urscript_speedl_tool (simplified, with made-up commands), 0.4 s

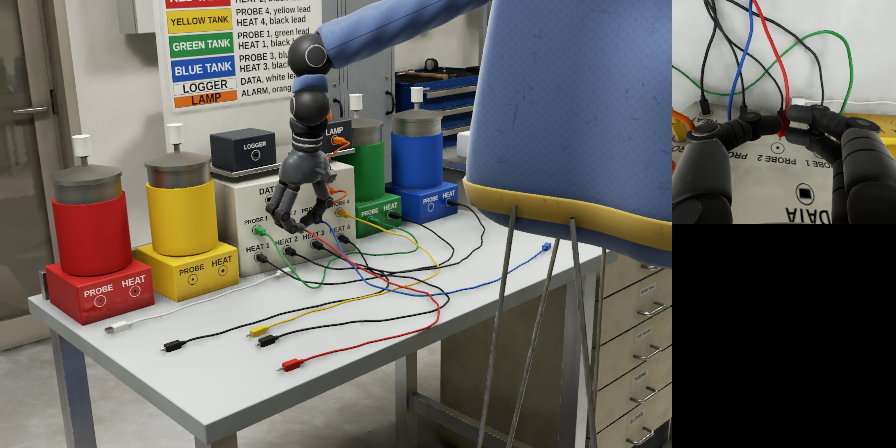R -91 471 1568, -13 98 13, -76 -1 -65, 3, tips 0 -13 157, 15 12 160, -15 12 160. Base. Camera 575, -1 28 96, 100 3 0

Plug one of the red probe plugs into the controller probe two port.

speedl(in_tool([-0.004, -0.001, 0.005, 0.00, 0.00, 0.01]), a=5)
rq_move(255)
set_thumb([0.000, 0.000, 0.000])
set_index([0.000, 0.000, 0.000])
set_middle([0.000, 0.000, 0.000])
set_base([0.000, 0.000, 0.000])
